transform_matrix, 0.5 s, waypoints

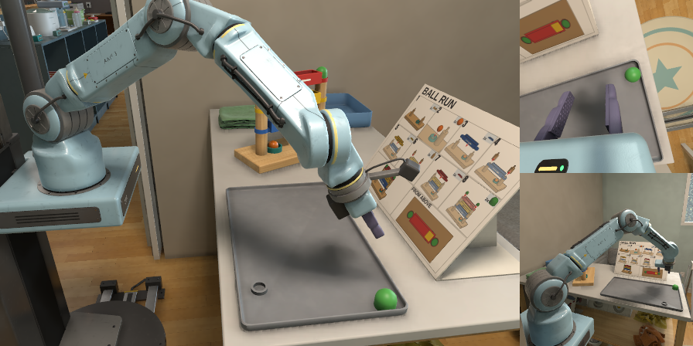R 668 -396 125, 54 -6 -84, -11 -99 0, 50. Base. Camera 403 -910 496, 12 89 -44, 99 -13 0
matrix: 0.837 -0.106 0.536 0.668 -0.087 -0.994 -0.061 -0.396 0.540 0.004 -0.842 0.125; gripper: 0.050
base: 0.000 0.000 0.000

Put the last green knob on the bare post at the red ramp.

matrix: 0.806 -0.191 0.560 0.664 -0.156 -0.982 -0.112 -0.475 0.571 0.003 -0.821 0.058
